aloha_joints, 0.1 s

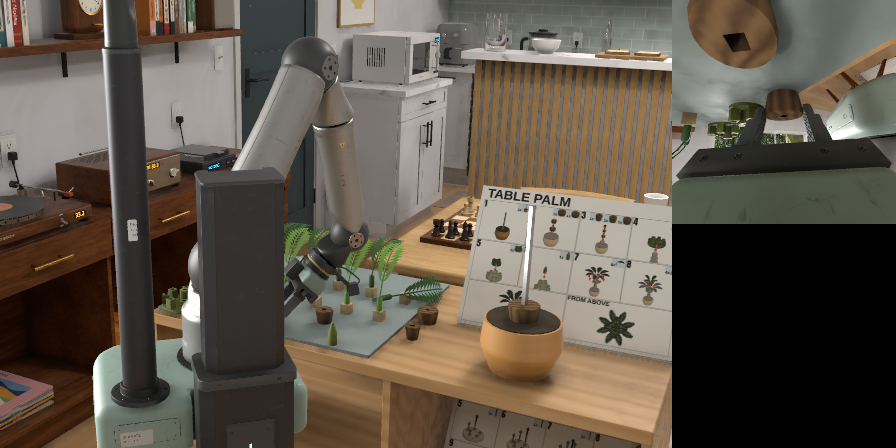R joints 55 29 1 136 32 56 12, 256 -131 40, 5 69 -72, -100 7 0, 49. Torso joints 516. Base. Camera -1272 202 686, 92 -28 -28, -28 -96 2
[0.963, 0.510, 0.015, 2.365, 0.560, 0.975, 0.206, 0.45, 0.516, 0.000, 0.000, 0.000]

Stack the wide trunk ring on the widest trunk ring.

[0.975, 0.453, -0.006, 2.349, 0.545, 1.042, 0.241, 0.36, 0.516, 0.000, 0.000, 0.000]
